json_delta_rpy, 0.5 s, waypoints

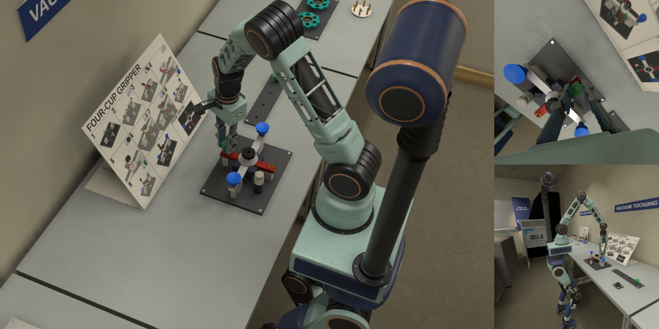R 409 -176 99, 1 0 -100, 90 -43 0, 24. Base. Camera -70 937 1424, 23 -61 -76, -92 -39 4

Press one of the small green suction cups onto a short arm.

{"arm": {"position": {"x": 0.5, "y": 0.0, "z": -4.0}, "grip": 0.00}, "base": {"forward": -0.1, "left": 0.0, "turn_left": 0.0}}
